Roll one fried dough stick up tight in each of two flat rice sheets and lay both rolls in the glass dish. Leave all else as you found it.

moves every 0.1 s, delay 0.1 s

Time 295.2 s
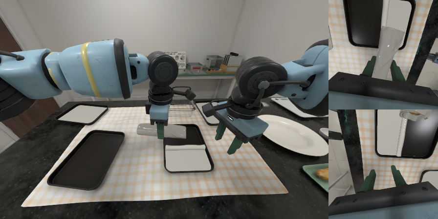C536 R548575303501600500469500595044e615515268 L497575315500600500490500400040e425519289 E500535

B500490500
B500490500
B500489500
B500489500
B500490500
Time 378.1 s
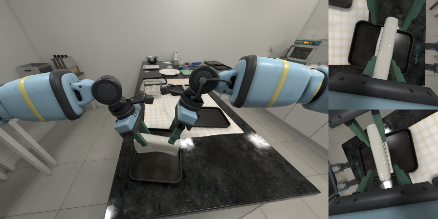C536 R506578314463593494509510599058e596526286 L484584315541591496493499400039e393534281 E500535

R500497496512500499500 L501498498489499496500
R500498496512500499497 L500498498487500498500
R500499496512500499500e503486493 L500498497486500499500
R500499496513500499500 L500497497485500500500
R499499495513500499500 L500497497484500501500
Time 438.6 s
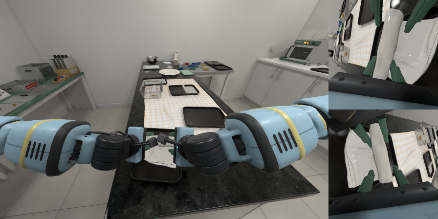C536 R507593319470570564507434575052e596530287 L486597327537563568495575434038e391542282 E500535

R501496500483500501500
R500496501483500501500
R500497502483500502500
R500498503483500502500
R500499504483500502500
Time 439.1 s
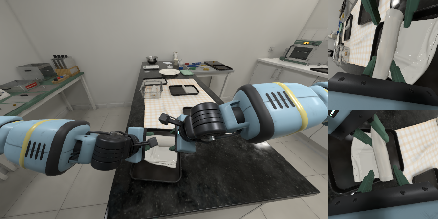C536 R508591320468586540509461592052e598525284 L486597327537563568495575434038e391542282 E500535

R499500503483500502500
R500500503483500501500
R501500503483500501500e494507505
R501499503483500502500
R500500503483500502500
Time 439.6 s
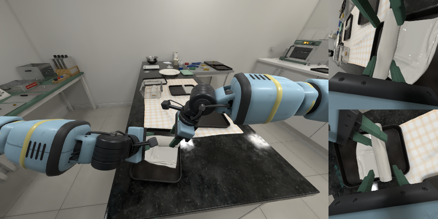C536 R508591322465593511509492599052e597529286 L486598327537563568495575434038e391542282 E500535

R500501503483500502500
R500501503483500501500
R500501502483500501500
R499502501484500502500
R500502502484500502500
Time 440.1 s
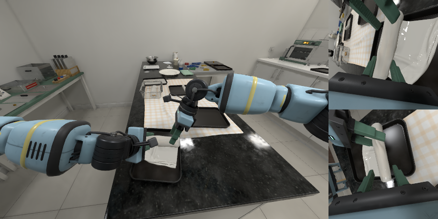C536 R508591323462591480509525596052e592536290 L486598327537563568495575434038e391542282 E500535

R501502502483500502500
R500502503483500502500
R499503502484500501500
R499502501491500500500
R500501500497500500500
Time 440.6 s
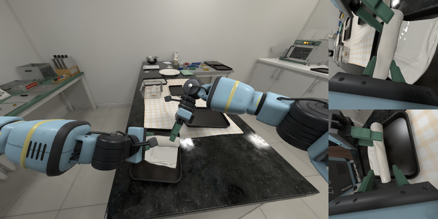C536 R507592324460579455508552585052e583544293 L486598327537563568495575434038e391542282 E500535

hold
R500500500
hold
R498504499
R496508497501500500500
R495510496
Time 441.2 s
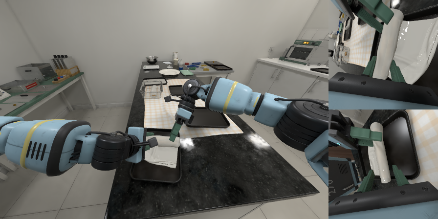C536 R507593324460579454508553584052e582545294 L486598327537563568495575434038e391542282 E500535

R495509496500500500497
R495508496
R497506497500500500497
R499503499
hold
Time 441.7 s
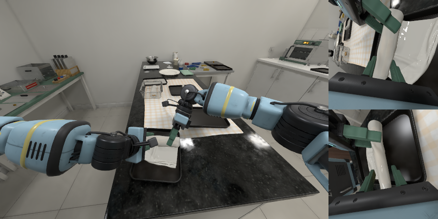C536 R505597322460579454508553585046e582547294 L486598327537563568495575434038e391542282 E500535

R500500500500500500497
hold
R500500500500500500497
hold
R500500500500500500497
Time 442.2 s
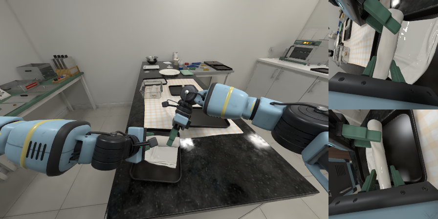C536 R505597322460579454508553585040e582547294 L486598327537563568495575434038e391542282 E500535

hold
R500500500500500500497
hold
R500500500500500500497
hold
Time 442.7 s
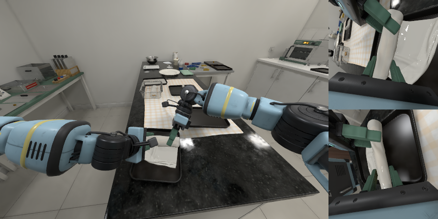C536 R505597322460579454508553585034e582547294 L486598327537563568495575434038e391542282 E500535

R500500500500500500497
hold
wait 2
L501498502500500500512
L500496503500500500514
R500500501500500500497 L497495497
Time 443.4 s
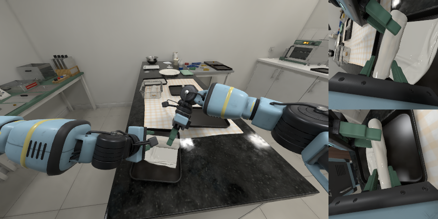C536 R505597322460579454508553584029e582547294 L486597328537562569495575434052e392542282 E500535

L494493491499499501500
R499500500500500500497 L493491488496497503500
L494492488492495506500
Re501500500 L497494492487497506500e509476501
L499495497484499504500
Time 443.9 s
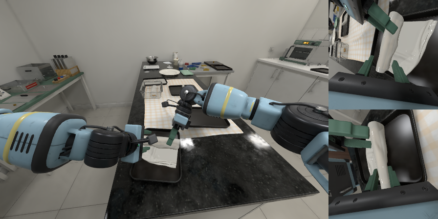C536 R505597322460579454508553584027e582547294 L483593322530570564494569428052e391536281 E500535

L500496500483500502500
L501497502483500501500
L501498503482500502500
L501497503482500502500
L500498503482500501500
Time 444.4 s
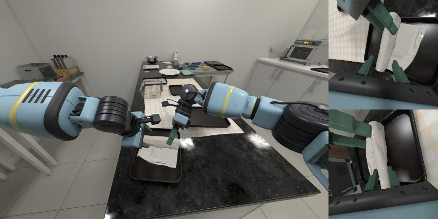C536 R505597322460579454508553584027e582546294 L484590323527588538492542409052e395528281 E500535

L500500503483500501500e511500506
Re499495500 L500500504483500502500
L500499503483500502500
R500499500 L500500503482500501500
L500501503482500502500
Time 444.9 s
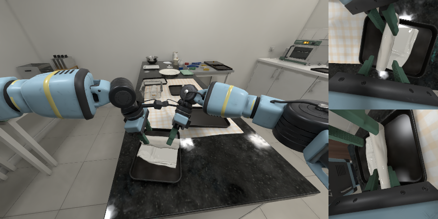C536 R504597322460579454508553584027e581545294 L484590324525597507491510401052e401529285 E500535

L500500503483500502500
L500500503483500502500
L500501503483499502500
L500503503483499502500
L501503503483500501500e525510509
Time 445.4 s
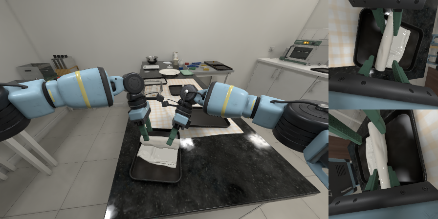C536 R505597322460579454508553584027e582545294 L484590326522594475492477403052e411534290 E500535

L501502503483500501500
L501502502483500502500
L501503501484500502500
L501502501490500501500
hold
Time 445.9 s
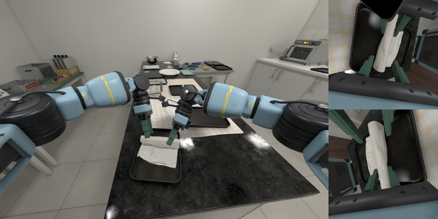C536 R505597322460579454508553584027e581545294 L484592327520583448493448415052e426541295 E500535

hold
hold
L500500500
hold
L500501499503500500500
L500502497506500500500
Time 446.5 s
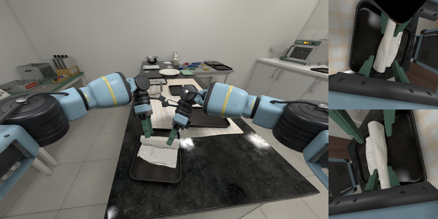C536 R505597322460579454508553584027e581545294 L484592327519582447493447415052e427542295 E500535

L500504496507500499500
L501506495506500499500
L501507495506500499500e487495497
L501508495507500499500
L502511495506500499500
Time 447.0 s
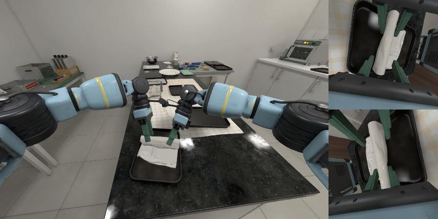C536 R505597322460579454508553584027e581546294 L484595325520588457492457410052e420540294 E500535

L503513495505500500500
L503508497503500500500
hold
L500500500
L500500500500500500497
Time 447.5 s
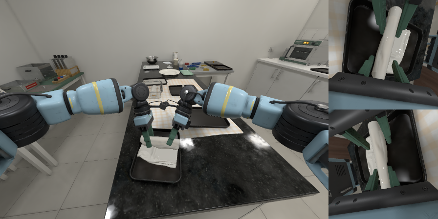C536 R505598322460579454508553584026e581546294 L485599323521591463492464407052e417541293 E500535

L500500500500500500508
L500500500500500500497
hold
hold
L500500500500500500497
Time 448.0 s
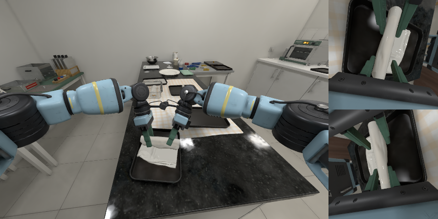C536 R505598322460579454508553584026e581546294 L485599323521591463492464407046e417541293 E500535

hold
L500500500500500500497
hold
L500500500500500500497
hold
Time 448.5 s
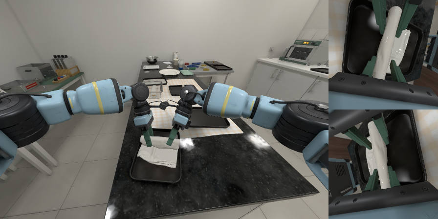C536 R505598322460579454508553584026e581546294 L485599323521591463492464407037e417541293 E500535

L500500500500500500497
hold
L500500500500500500497
hold
L500500500500500500497
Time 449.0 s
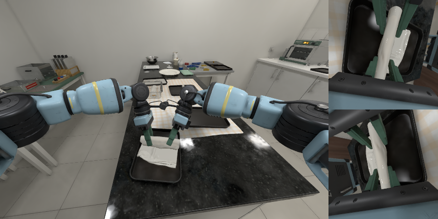C536 R505598322460579454508553584026e581546294 L485599323521591463492464407031e417541293 E500535

hold
hold
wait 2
R500500500505500499500 L500500500505500499497
R501500501510500499500 L500501501510500499500
R500499501512500499500 L499499501512500499500
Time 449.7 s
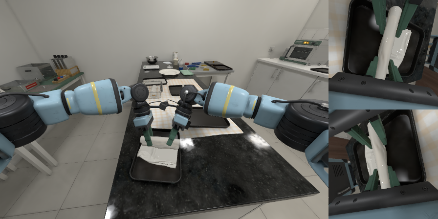C536 R504598322460582458508548587026e582545294 L485599323521592468491469405029e415540292 E500535

R501499501512500499500 L499499501513500499500e485489494
R501499501513500499500 L500500501514500499500
R501500501514500498500 L499500501515500499500
R500498501515500498500 L499498502516500498500
R500500500516500498500 L500500501516500498500
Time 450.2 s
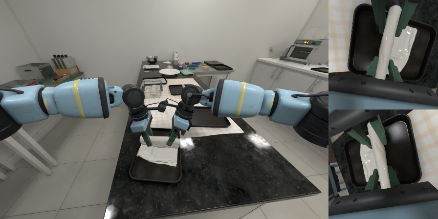C536 R505596322463591480508524597026e588538291 L485598324523597493491495401029e408535289 E500535

R501500500517500498500 L500500501517500499500e487489492
R501500499518500499500 L500500501518500499500
R500500499518500499500 L500500501518500498500
R500500499517500498500 L500501500518500498500
R500500499517500498500e501482495 L499500501518500498500
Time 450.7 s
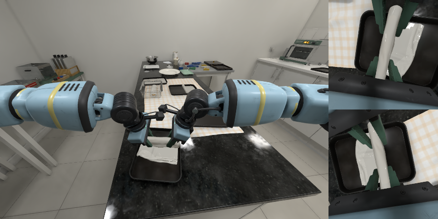C536 R505596322465593511508491599026e593531288 L485598324526593524491527404029e401530285 E500535

R500500499516500498500 L500499500517500498500
R500500499515500499500 L500499500516500499500
R500501498514500499500 L500500499515500499500
R501499499514500499500 L501498500514500498500
R500499499513500498500 L500498500513500498500e497504499
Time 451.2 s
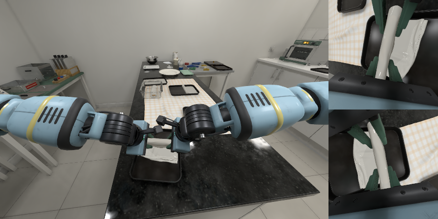C536 R505597322467586538508462592026e594525286 L485599324529581550492554416029e397530283 E500535

R500499500512500498500e496496500 L500498499513500499500
R500499500510500499500 L500498499512500499500
R500498500506500500500 L500498500
L500500500502500500500
hold
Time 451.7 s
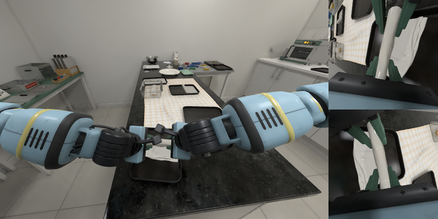C536 R505596321469579553507446584026e593523286 L485597324530571564494568427029e396532283 E500535

hold
hold
R500499502500500500516
R500497503500500500530
R502494500
R503492496499500500500 L500500500500500500497
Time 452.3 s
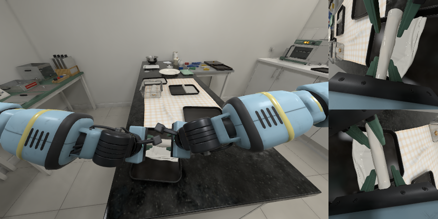C536 R505595322469579553507446584049e593523286 L486597324530571564494568427027e396532283 E500535

R504491493495501501500 L500499500
R504491492490501501500
R503492495486500501500 L499499501
R502495499484500502500
R501497502484500502500e502500500 L499499501
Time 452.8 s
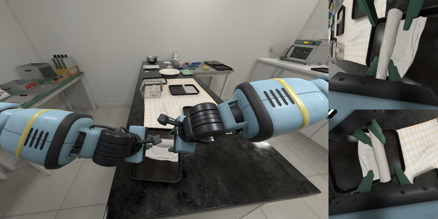C536 R507591319468586540508461592056e596520284 L485597324530571564494568427027e396532283 E500535

R501499502483500502500 L500499500
R500499503483500502500 L501499500
R501501503484500501500
R500499503484500501500 L500498500
R499500503484500502500
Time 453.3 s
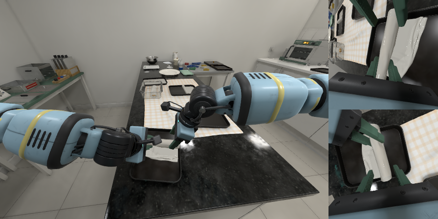C536 R507591321465593512509491599056e596525285 L485598324530571564494568427027e396533283 E500535

R500500503484500502500 L500499499
R501501502484500501500
R499501502484500502500 L501499500
R499502502483500502500
R500502502483500501500
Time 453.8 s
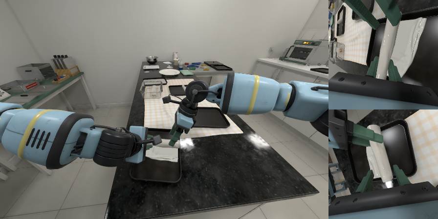C536 R507591322462591483509522597056e592533289 L486597324530571564494568427027e396533283 E500535

R500502502484500501500
R499502502484500502500
R499503501485500502500
R499503500491500501500
hold
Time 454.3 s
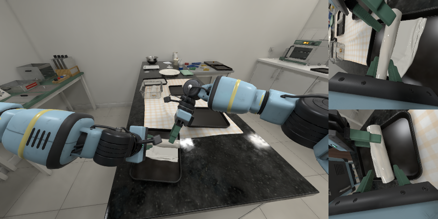C536 R507592323460581457508550586056e584541293 L486597324530571564494568427027e396533283 E500535

R500500500
hold
hold
R500501500 L500500500500500498500
R500502500501500499500 L499500500500500496500
R499504499 L500500500500501495500
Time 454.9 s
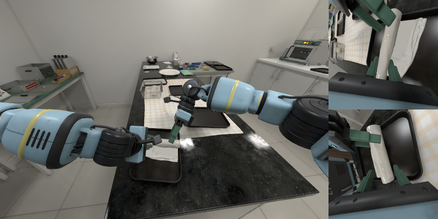C536 R507593323460581457508550586056e584542293 L486597324531570564494568427027e396533283 E500535

R499505498 L500500500500501495500
R499507497 L500500500500501496500
R498507497500500500503e500500500 L501500500500501497500
R497507497
R497506497500500500497 L500499500500500499500
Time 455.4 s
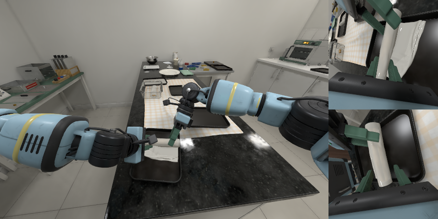C536 R506596322460581457508549587059e584542293 L486597324537568563498569427027e392536281 E500535

R498505498
R498503499500500500497
hold
R500501500500500500497
hold
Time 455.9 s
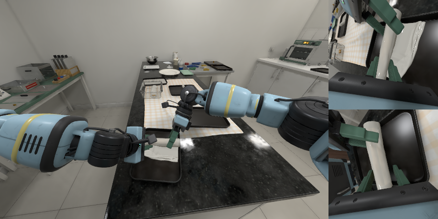C536 R505598321461581457508549587054e583543293 L486597324538568563499569427027e392536281 E500535

R500500500500500500497
hold
R500499500500500500497
hold
R500500500500500500497
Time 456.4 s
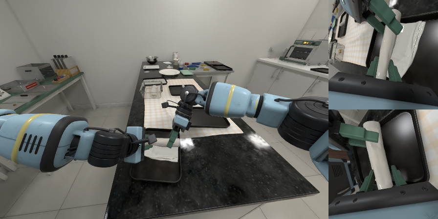C536 R505598321461581457508550586045e583543293 L486597324538568563499569427027e392536281 E500535

hold
R500500500500500500497
hold
R500500500500501500497
hold
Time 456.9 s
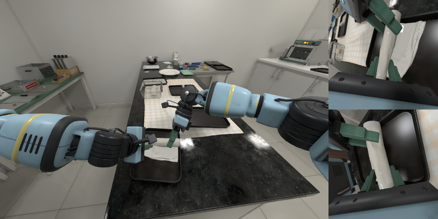C536 R505598321461581457508550586040e583543293 L486597324537568563499569427027e392536281 E500535

hold
R500500501500500500500
hold
hold
L500498501500500500514
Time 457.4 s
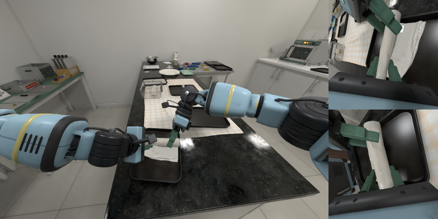C536 R505598321460581457508550586039e583543293 L486597324537568563499569427027e392536281 E500535

L500497502500500500529
L499493499
L497491494499500501500
R500501499505500500500 L495492491496499505500
R500501499509500499500 L495495491492499510500
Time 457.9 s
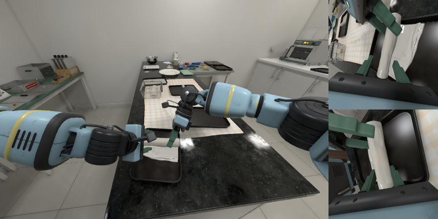C536 R505598321460582458509549587038e583543293 L485594323536569562498568426056e391534280 E500535

R501500500511500499500 L497497494488500509500
R501501500512500499500 L498497498486500504500
R500501500513500499500 L498496500484500501500
R499501500514500499500 L498496501484500501500
R500501501515500498500e508484495 L500498501484500502500
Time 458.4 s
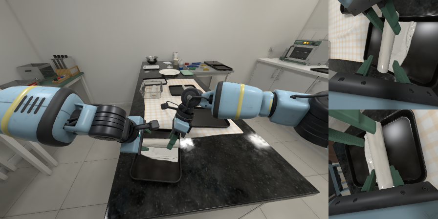C536 R505599321462590477509528596039e589538291 L483592321529585543492547412056e395525280 E500535

R500501501516500498500 L501499501484500502500
R500501501517500498500 L501499502484500501500e509499505
R500501501517500499500 L500499502484500501500
R500500500518500499500 L500499502484500502500
R500500500518500498500 L500501502484500502500
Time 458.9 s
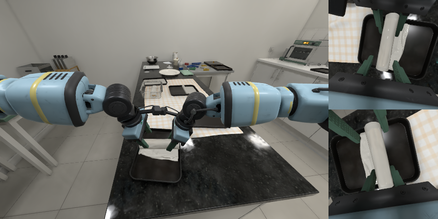C536 R505600321465593506510497599039e592530289 L483592322526595516491519402056e399525282 E500535

R500497501518500498500 L500500502485500502500
R500497501517500498500e497482495 L500500502485500501500
R500498501517500498500 L500500502484500501500
R500498500516500499500 L500500502484500502500
R500497500515500499500 L501500502485500502500
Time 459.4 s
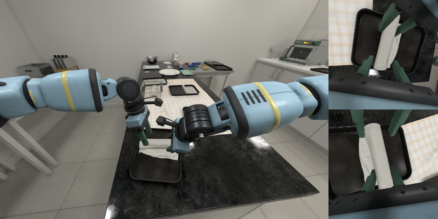C536 R505599321468587537509464593038e592521286 L483591323523596487491489401056e406530287 E500535

R500497501514500499497e496497500 L501501501485500502500e519508508
R500497500513500499500 L501502501484500501500
R501497500513500498500 L500503501484500501500
R500497500512501499500 L500503501484500502500
R500498500511500499500 L501503501486500502500
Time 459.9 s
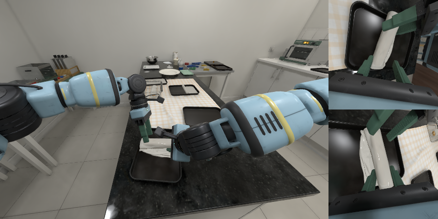C536 R505597321470576558508442581037e590520286 L483592323521589459491460409056e416535292 E500535

R500499500507500499500 L501502501491500501500
R500500500502500500497
hold
hold
hold
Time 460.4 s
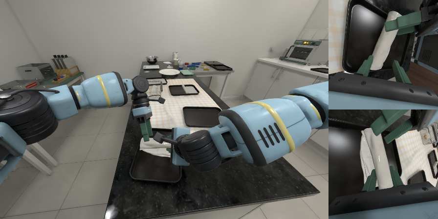C536 R505597321470572563507436576036e589522287 L484592324520584449492450414056e422539294 E500535

hold
R500500500500499501500
R500499500501498503500
R500499500501497504500
R500499500500496505500
R499500500500495505500e512505496
R499500500501496505500 Le501497500
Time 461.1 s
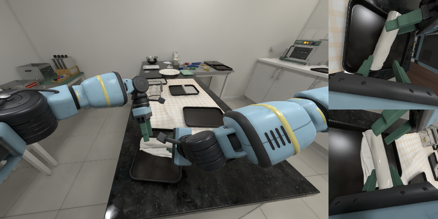C536 R505596321464569562508436576036e594524286 L484592324520584449492450414056e422539294 E500535

R500499500501497504500
R500498500501498503500
R500501500500499502500
hold
hold
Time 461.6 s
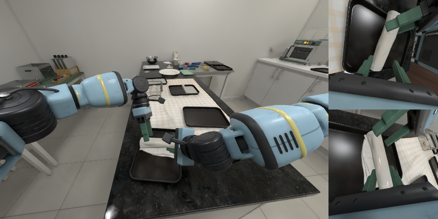C536 R505596321456566561508435576035e598526285 L484592324520584449492450414056e423538294 E500535

hold
L500501500502500500505
L499502500505500500500
L499504500505500500500
L499506499505500499500
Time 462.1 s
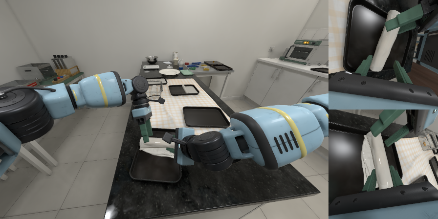C536 R505596321456566561508436576035e598526285 L483593324520586453492454412061e421538293 E500535

L501508498505500499500
L501509498505500500500
L502510496504500500500
L503510495504500500503
L502507496
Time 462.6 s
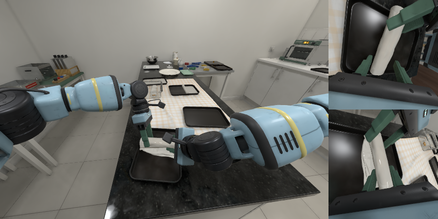C536 R505596321456566561508436576035e598526285 L484597322520590460491461408061e417538292 E500535

hold
L499500500500500500497
hold
L500500500
L501500500500500500497
